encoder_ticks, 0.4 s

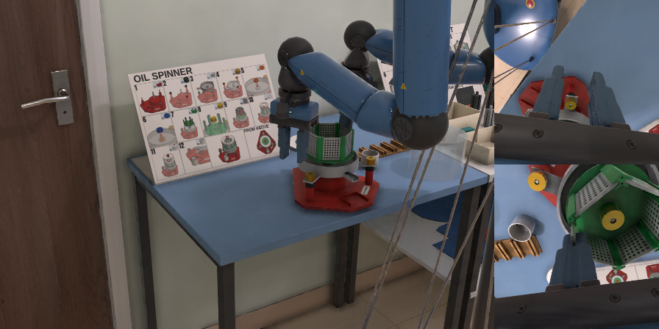R joints -27 -10 116 -6 -101 45, 367 -94 177, 13 -4 -99, 34 94 0, 2. L joints -10 -14 121 0 -107 -70, 337 172 183, 0 0 -100, 99 17 0, 32. Torso joints 845. Base. Camera -423 1219 749, 59 -69 -42, -76 -65 -1
1741,1935,3368,1984,904,2565,2,1937,1884,3429,2046,831,1247,32,845,0,0,2048

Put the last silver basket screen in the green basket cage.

1740,1928,3324,1985,956,2570,0,1937,1884,3429,2046,831,1247,32,845,0,0,2048
